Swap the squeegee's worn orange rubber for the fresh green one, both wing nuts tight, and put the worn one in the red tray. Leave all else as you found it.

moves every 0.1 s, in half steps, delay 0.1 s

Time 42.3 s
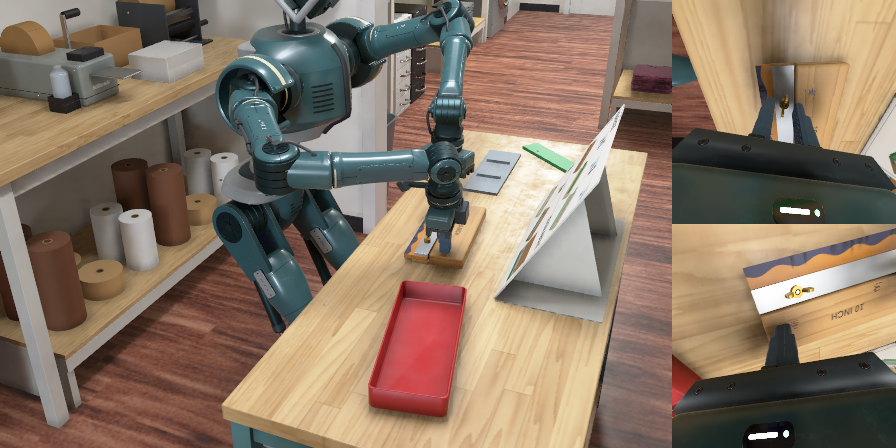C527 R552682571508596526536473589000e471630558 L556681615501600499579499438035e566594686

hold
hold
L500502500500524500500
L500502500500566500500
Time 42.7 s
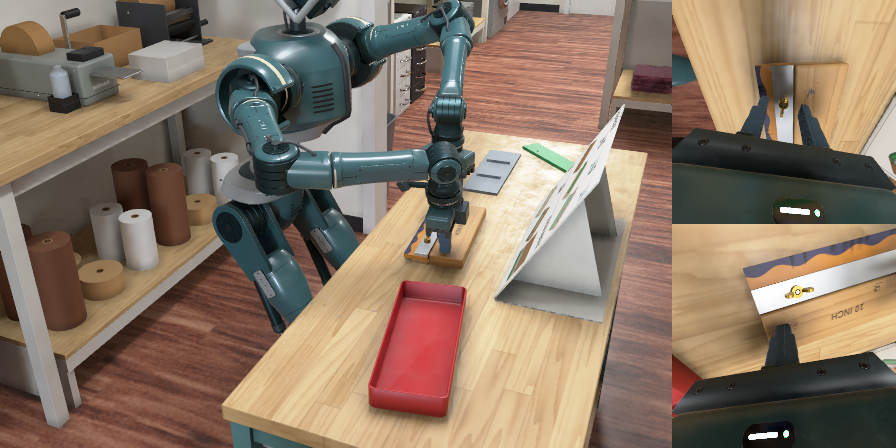C527 R552682571508596526536473589000e471630558 L556681615500600499574499433043e566595686

L500500500500594500500
L499500498500602500500
L499502498502604499500
L500502500500604500500
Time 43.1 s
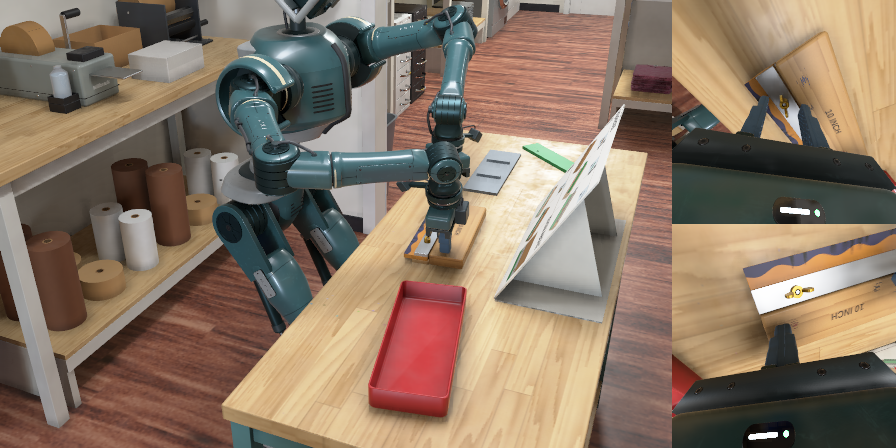C527 R552682571508596526536473589000e471630558 L554682616500600500509500400043e569599687

L500502500500604500500
L500502500500604500500
L499504498500604500500
L501504497500604500500
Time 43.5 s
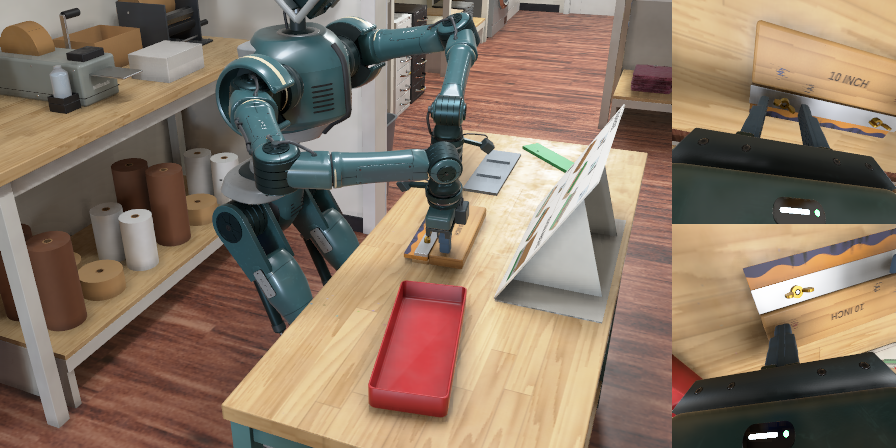C527 R552682571508596526536473589000e471630558 L554682618500600500444499417043e571604688

L501502497500604500500
L499500498500604500500
L500502500500604500500
L502502499500604500500e503508501
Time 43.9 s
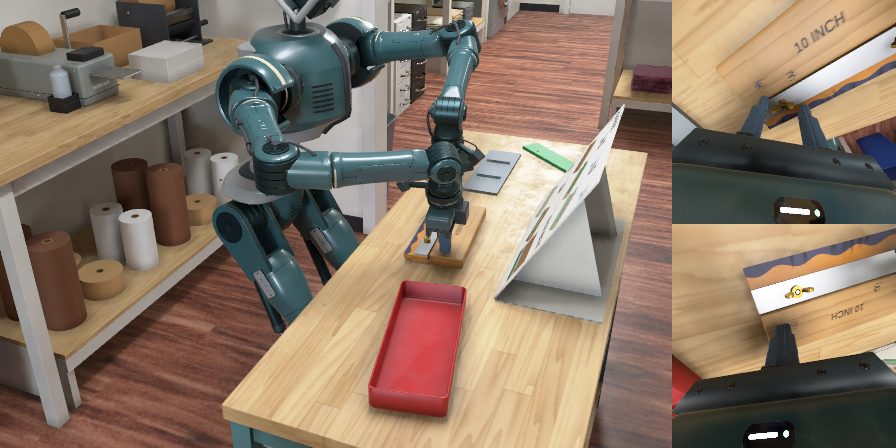C527 R552682571508596526536473589000e471630558 L554682619500600500400500491043e572607689

L502502499500604500500
L500500500500604500500
L501500502500580500500
L500500500500540500500
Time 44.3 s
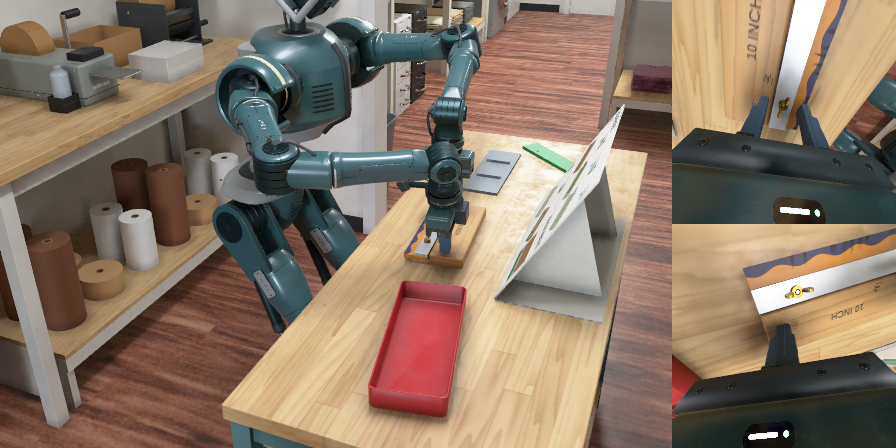C527 R552682571508596526536473589000e471630558 L556682620500600500419500558043e573609689

hold
hold
hold
L500502500500498500460
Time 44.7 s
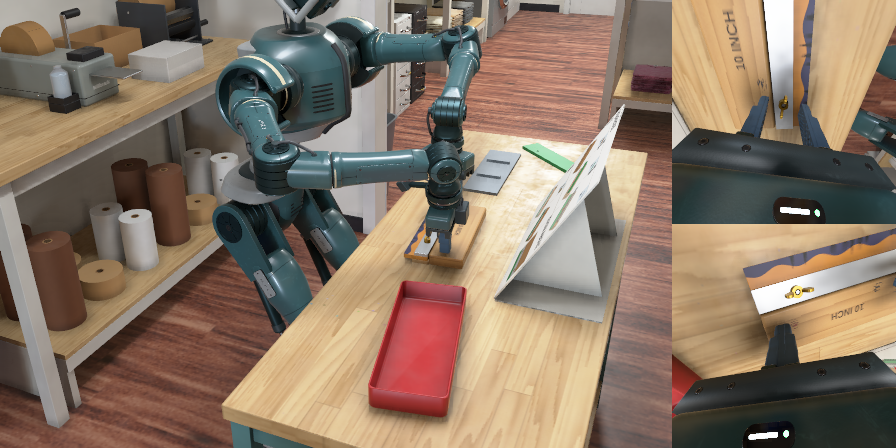C527 R552682571508596526536473589000e471630558 L556682620500600500422500562043e573609689

L502502499500500500460
L502500499500500500460
hold
hold
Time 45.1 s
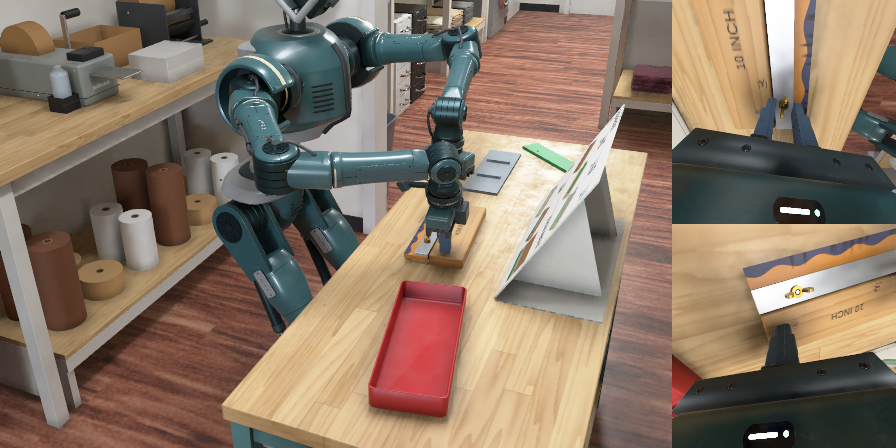C527 R552682571508596526536473589000e471630558 L556682620500600500421500562010e573609689

hold
hold
hold
L500500500500476500500
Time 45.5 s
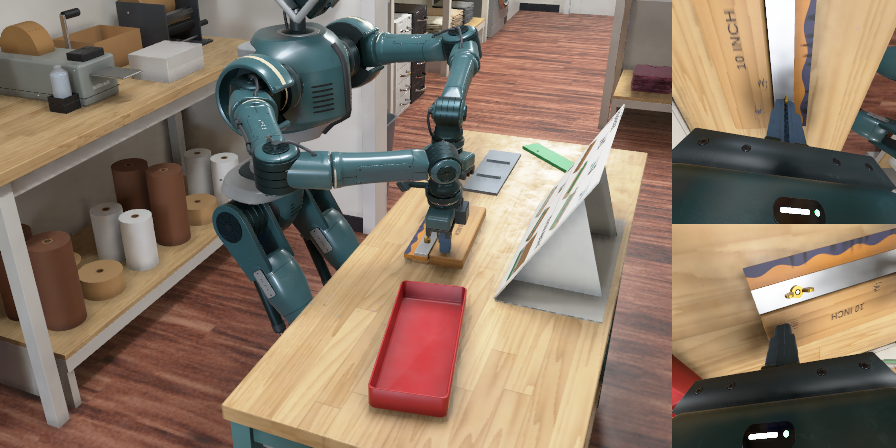C527 R552682571508596526536473589000e471630558 L556682620500600500420500560003e573609689

L499500498500436500500
L499500498500406500500
L499498498500396500500
L500498500500396500500e494482496
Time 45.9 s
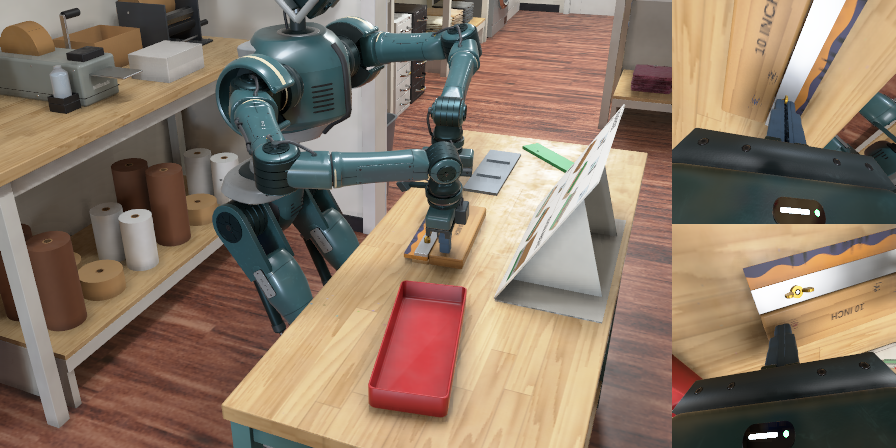C527 R552682571507596526536473589000e471630558 L555682620500600500400500495003e573608689

L502498499500396500500
L502498499500396500500
L502498499500396500500
L502498499500396500500
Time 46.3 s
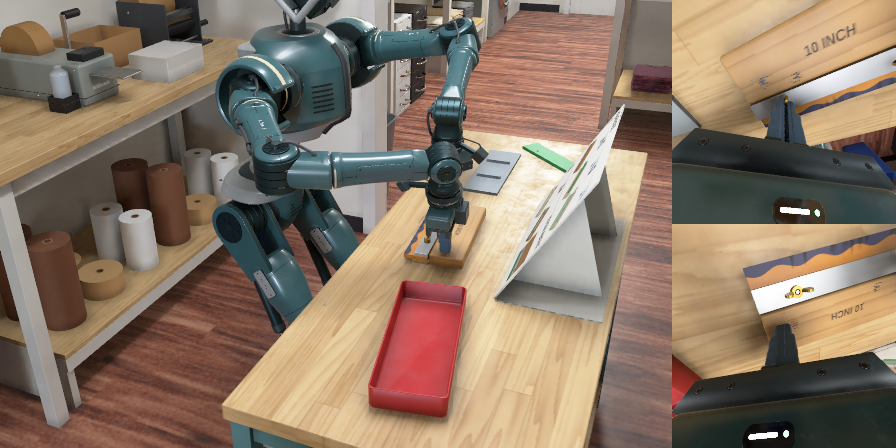C527 R552682571508596526536473589000e471630558 L554682618500600500432500426003e571604688

L500498500500396500500e491480495
L500498500500396500500
L500496500500396500500
L500496500500396500500
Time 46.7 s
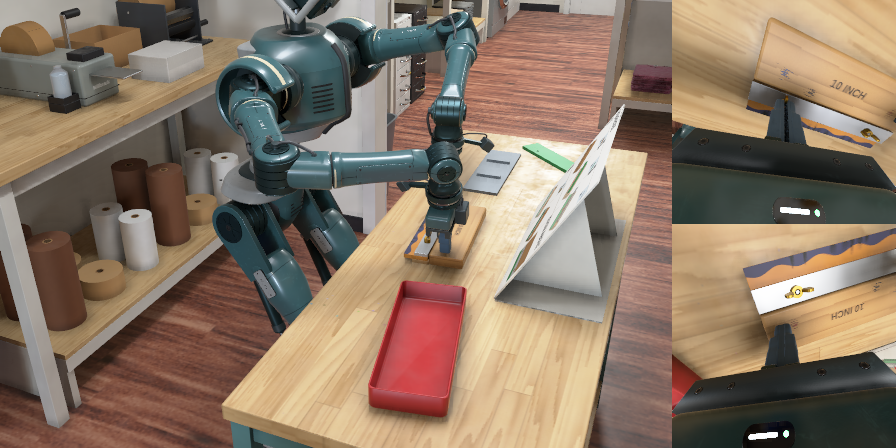C527 R552682571508596526536473589000e471630558 L554682616500600499504499400003e570601688

L502496499500394500500
L502498499501394502500
L500498500501396502500e484474494
L498496501500420500500
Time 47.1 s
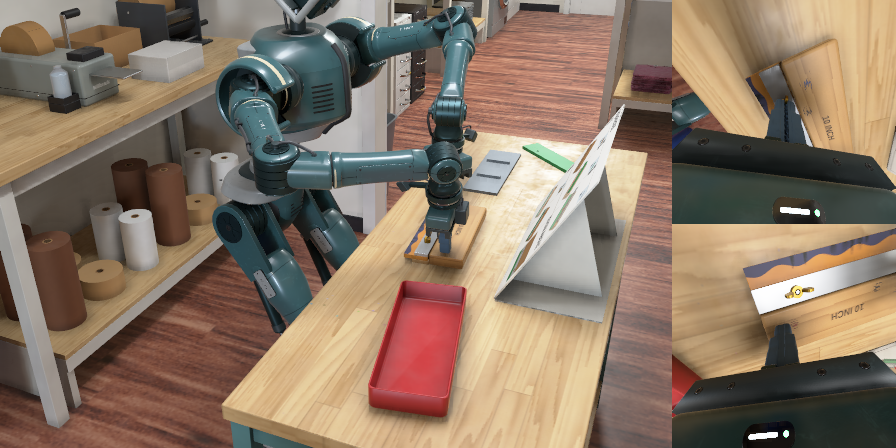C527 R552682571508596526536473589000e471630558 L556682615500600500572500431003e567596686

L500496500500460500500
L500498500
hold
hold
L500498500500500500540
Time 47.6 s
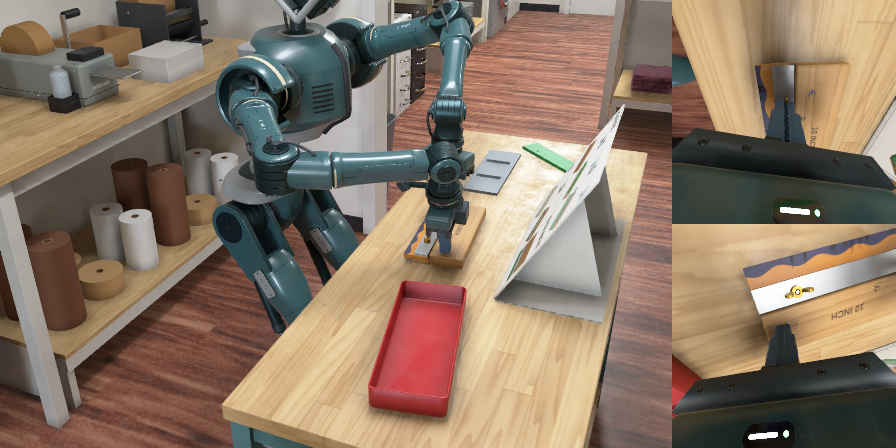C527 R552682571508596526536473589000e471630558 L556682615500600500579500438003e566595686

hold
hold
L500500500
hold
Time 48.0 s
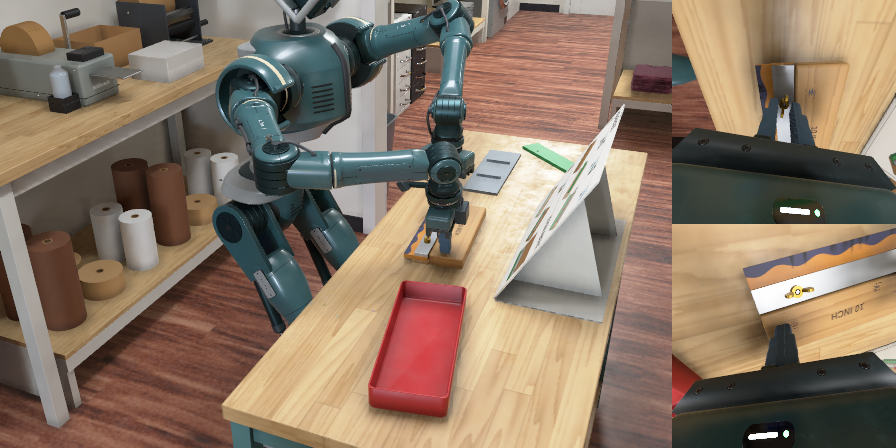C527 R552682571508596526536473589000e471630558 L556682615500600500579499439031e566595686

hold
hold
hold
L500502500500524500500
